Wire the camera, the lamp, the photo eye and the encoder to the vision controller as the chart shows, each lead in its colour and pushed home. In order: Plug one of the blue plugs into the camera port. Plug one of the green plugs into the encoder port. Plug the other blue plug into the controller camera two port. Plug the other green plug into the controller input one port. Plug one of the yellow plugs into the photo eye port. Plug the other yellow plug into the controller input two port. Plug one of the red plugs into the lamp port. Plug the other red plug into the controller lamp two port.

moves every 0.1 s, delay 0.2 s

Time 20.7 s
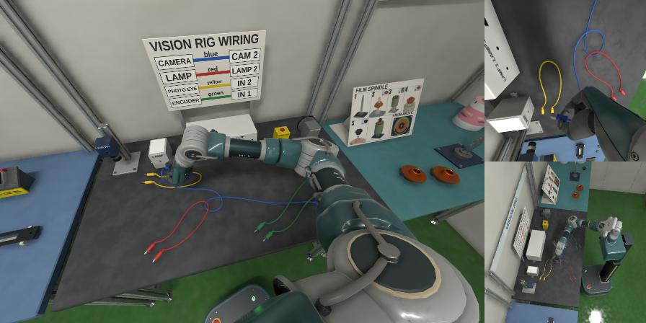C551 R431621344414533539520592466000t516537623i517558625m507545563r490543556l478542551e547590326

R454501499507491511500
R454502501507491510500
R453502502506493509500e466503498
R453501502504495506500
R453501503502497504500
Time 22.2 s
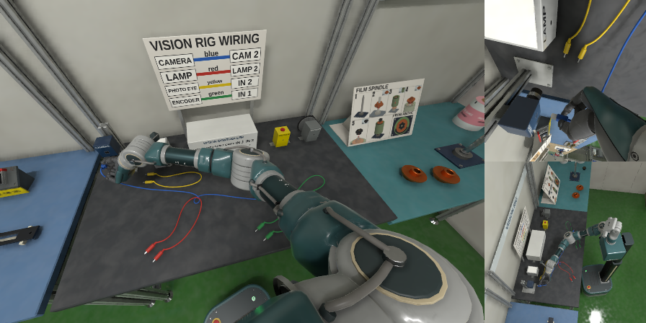C551 R377621347402504522501599485000t515538623i516558625m507545563r490543556l478542551e503593320

R499498500501502499500
R499497501503503499500
R497496502504503498500
R497497505505504498500
R496497508505504498500
R496499509504503499500
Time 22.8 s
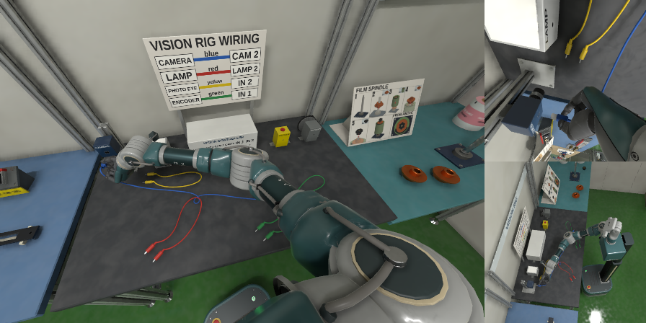C551 R377621348403505525502599488000t515538623i516558625m507545563r490543556l478542551e502592320

R497498508502502499500
R499499505
R500499502
R500499500
hold
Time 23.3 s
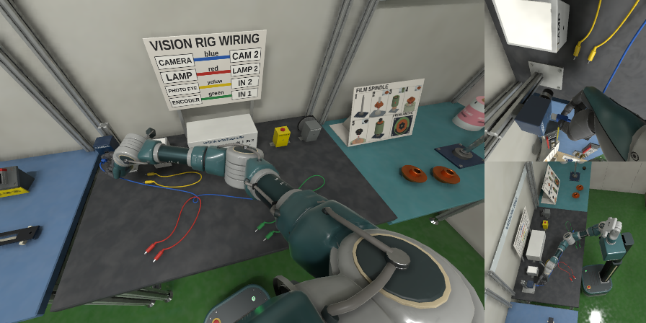C551 R376620353405506529504600493000t515538623i516558625m507545563r490543556l478542551e499590319

hold
hold
R499500500500500501500
R499501500501500502500
R499501500
R499500500
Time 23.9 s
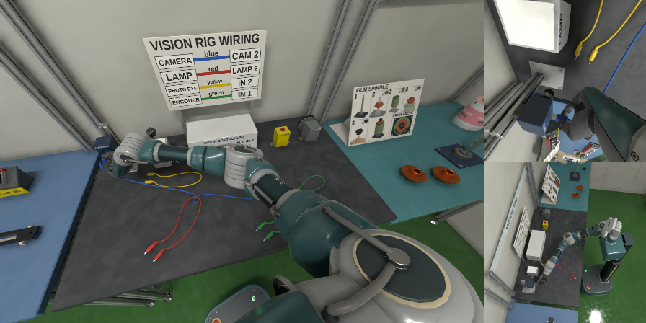C551 R375620353405505529503600493000t515538623i516558625m507545563r490543556l478542551e498590319

R499499501
hold
R499499501
R499499501
R499499502
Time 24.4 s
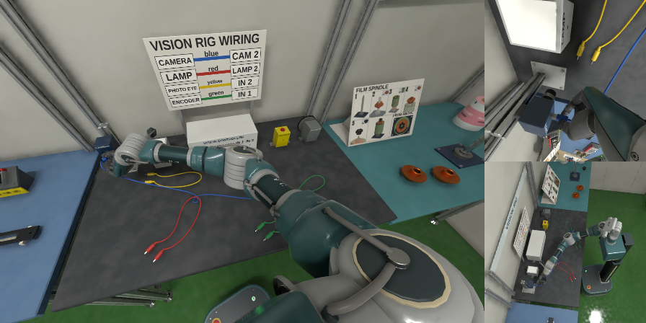C551 R375620354405504530502600494000t515538623i516558625m507545563r490543556l478542551e498590319

R499499503
R499499504
R499499504
R499499504
R499500503
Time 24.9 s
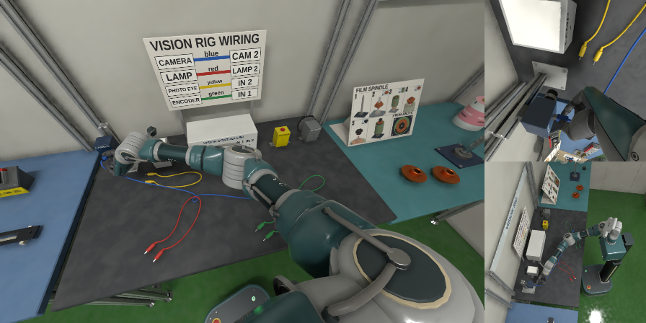C551 R375620356404504529502600494000t514538623i516558625m507545563r490543556l478542551e497590319

R499499503
R499499503
hold
hold
hold
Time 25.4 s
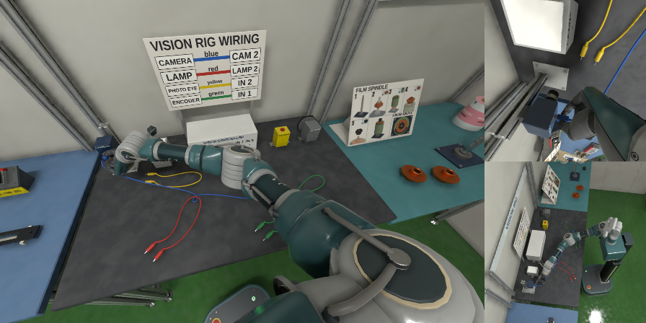C550 R374620357404504529502600493000t513538623i516558625m507545563r490543556l478542551e496589319

hold
hold
R499499503
R499499504
hold
R499499505
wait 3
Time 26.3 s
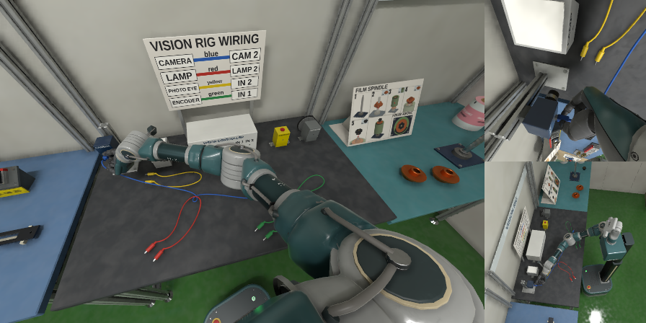C550 R374621357404504529502600493000t513538623i516558625m507545563r490543556l478542551e496589319

hold
hold
hold
R499498504
hold
hold
R499497504
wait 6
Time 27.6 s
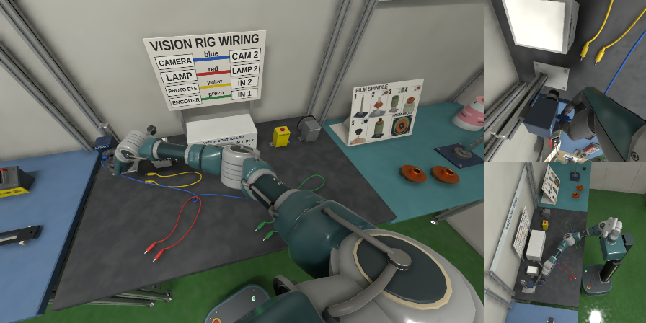C550 R374620357404504529502600493000t513539623i516559625m507545563r490543556l478542551e496589319

R499497504
hold
R499497505
hold
R498497505
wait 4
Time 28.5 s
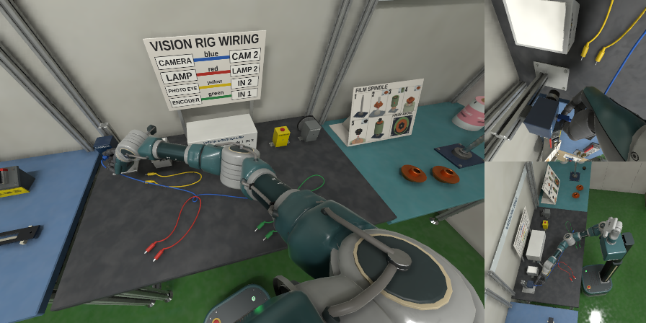C550 R374620358404504529502600493000t512539623i516559625m507545563r490543556l478542551e496589319

hold
hold
R498496505
R498496506
hold
hold
R499497504
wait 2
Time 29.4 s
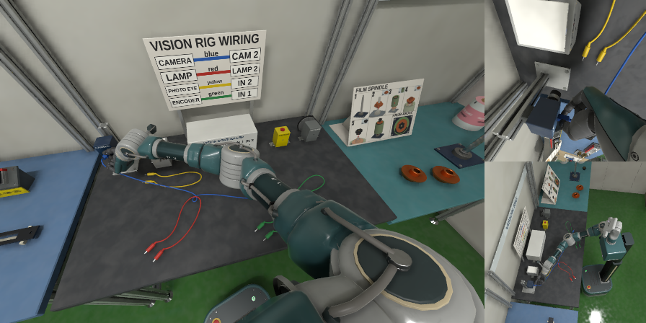C550 R374620358404504529502600493000t513539623i516559625m507545563r490543556l478542551e496588319

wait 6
R499497502
R500497500
R500498498
R500498497
R500498496
R501498496
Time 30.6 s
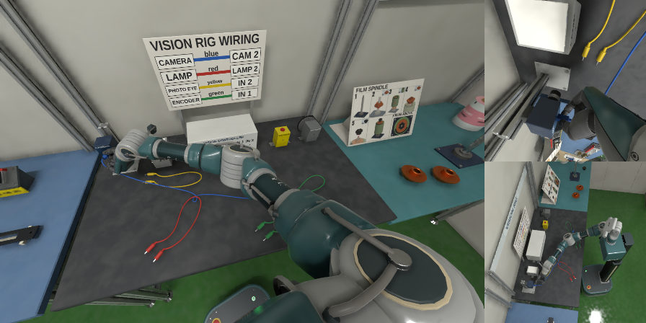C551 R374620358404504529502600493000t513539623i516559625m507545563r490543556l478542551e496589319

hold
hold
hold
hold
hold
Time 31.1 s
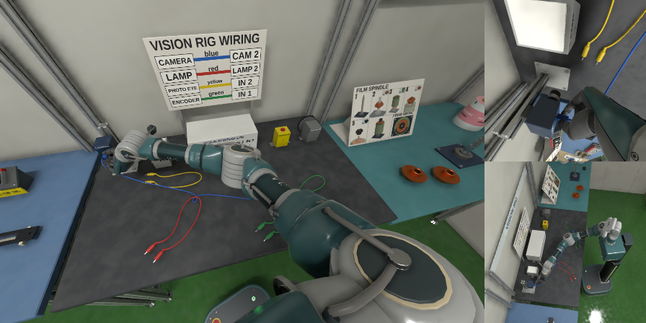C551 R375620357405504530502600494000t514539623i516559625m507545563r490543556l478542551e497589319

Rt503523490i505474488
Rt502509496i502487495m500499504r500500503l500499501
Rt501493500i500503499m500497506r501497505l501499504
Rt500487501i499509500m500499506r500498505l501498505
Rt500487501i499509500r500499503
Rt500491501i499508500m500500502r500500502
Rt500497500i500502500m500500502r500500502l500500502
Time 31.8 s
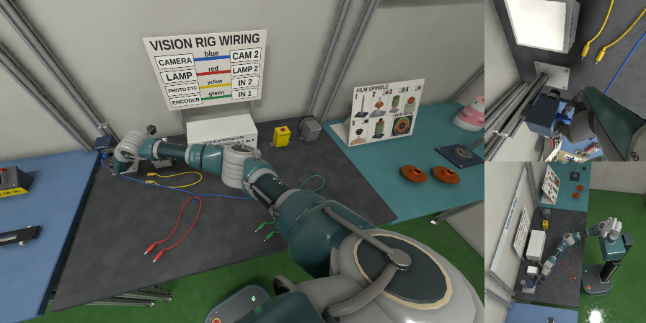C551 R374619357405503529502600494008t515530624i515565625m507543569r490540561l479540555e497589319

Rm500500502r500500502
R506500499t500501500m500500502r500500502l500500502
R517500500i500499500m500500502r500500502
R529497501m500500502r500500502l500500501
R536489499
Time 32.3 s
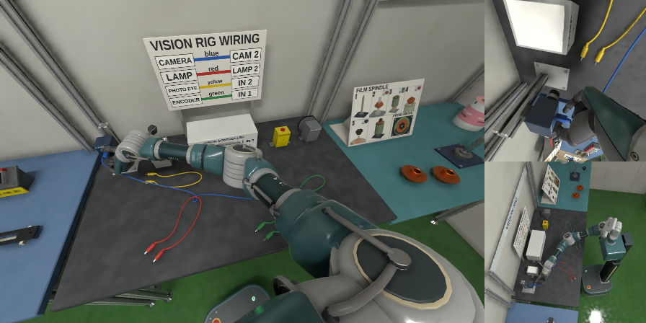C551 R376620357405504530502600494015t515525624i515569625m507543572r490540564l479540558e498589319

R538480495m499501502l500499501
R537473490
R527475490
R512486494
hold
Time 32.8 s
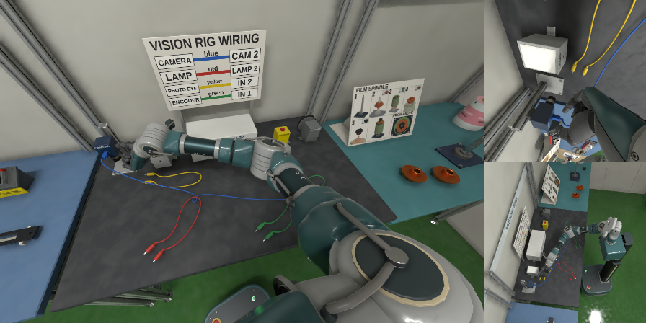C551 R394611355405504530502600494015t515526624i515569625m506544574r490541566l478539559e516590325

hold
R499499498
R504499496502499499500
R511501493504497499500t501505499i501495499m500500499r500500499l501500499
R519504490507494498500t500501500i500499500m501500500r500499500l501500500
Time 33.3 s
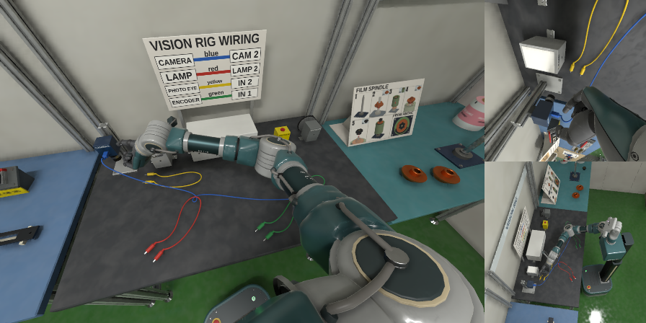C551 R396609354405504529502600494015t515526624i515569625m506544574r490541566l478539560e520589327

R527505488509491497500t500503500i500497500
R530505487511490497500t501509498i501491498m500500498r500500498l500501498
R531505487512489497500t500499500i499500500m499500500r500501500l500500501
R530505487512489496500t500505499i500495499m500500499r500501499l500500499
R530505488511489496500t499495501i499505501m500500501r500500502l500500501
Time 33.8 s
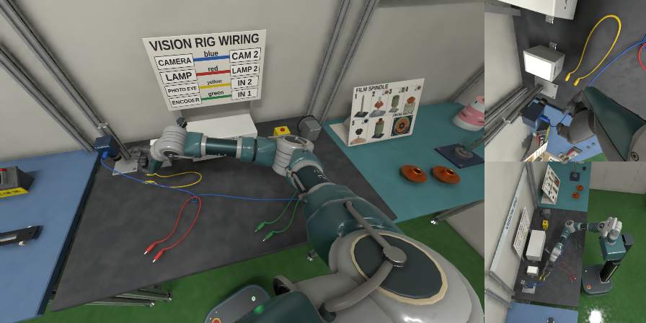C551 R408612349402504517506599509005t516532623i516562624m506544573r490540565l479539558e531589328

R529506488511490496500m500500501e532491500
R529506487512490497500l500500501
R529505487512489497500t500498501
R529505487511489496500
R528505488511489496500
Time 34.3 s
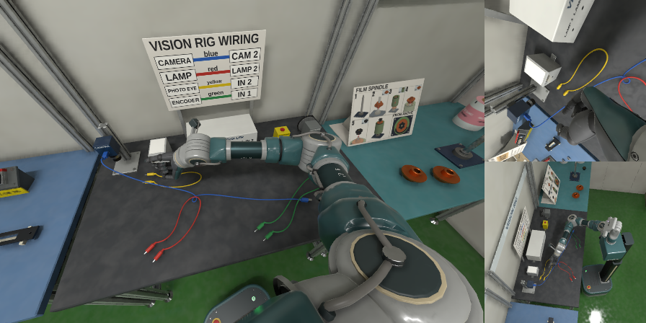C551 R424615342400509500509594532011t515528624i515566625m506544574r490540566l479539559e548586327

R527505487512489497500
R527505488512489497500
R528506488511490496500
R528506489511490496500
R527506488512489497500
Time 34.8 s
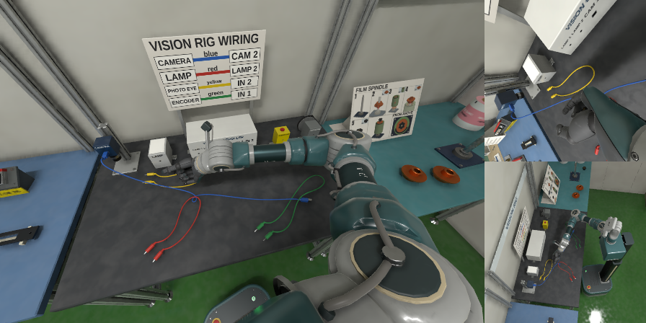C551 R438618336403517483506585552012t515528625i515566625m506544574r490540566l479539560e563582325

R526506488512489497500
R525506488511489496500e522485492
R524506489511490496500
R523506491512490497500
R523507491512489497500
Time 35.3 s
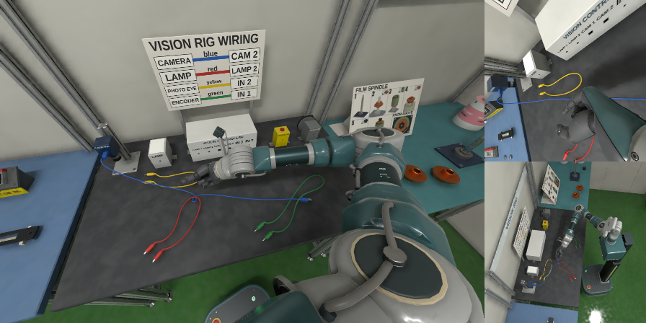C551 R453622330409529470500573569012t515528625i515566625m506544574r490540566l479539560e575576320

R522506492511489496500
R522506492511489496500
R521506491511490497500
R521506491512490497500
R522506491512489496500
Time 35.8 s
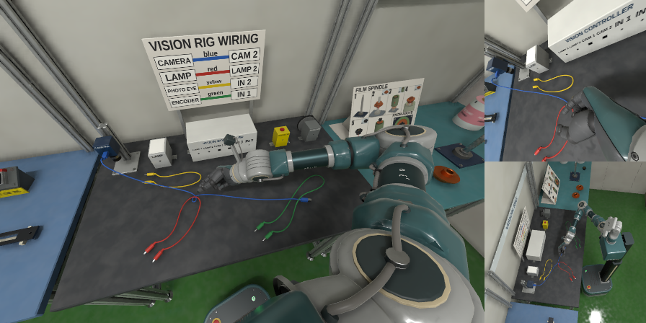C551 R465626326418541460490557581012t515528625i515566625m506544574r490540566l479539560e585570315

R521506491512489496500
R520507490511490497500
R520508489511490497500
R522508489511489496500
R523507489512489496500
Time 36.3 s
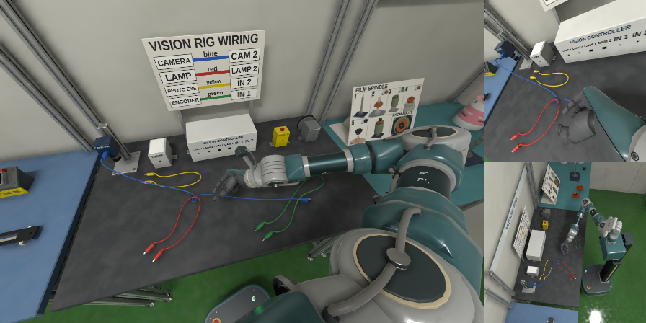C551 R477630322429555456476540589012t515528625i515566625m506544574r490540566l479539560e593566309

R523507488512490497500
R524508486511490497500
R526508485511489496500
R527508483511489496500
R527509481511490497500
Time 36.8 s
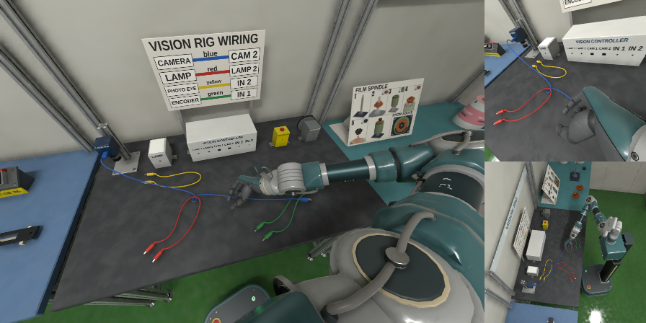C551 R490634316441568457461523589012t515528625i515566625m506544574r490540566l479539560e600562301

R529510478511490497500
R531511474511489497500
R534512472512489496500
R536513472511490496500e515485468
R533512475510491497500
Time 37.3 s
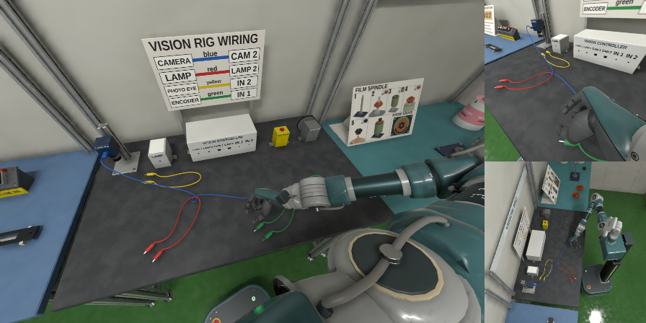C551 R506640306454580462446508583012t515528625i515566625m506544574r490540566l479539560e607555289

R525509479507493498500
R515506486504495498500
R505504493502498499500
hold
hold
